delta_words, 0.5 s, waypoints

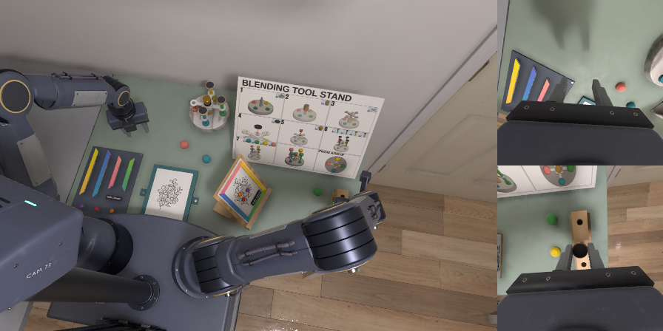R 293 1014 264, 4 97 25, 98 0 -17, 29. L -358 1011 523, 0 100 0, 96 0 28, 48. Base. Camera 1105, 0 93 37, 100 0 0

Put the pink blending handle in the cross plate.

R right 1 tipaway 0 close 5 L right 0 B500500500
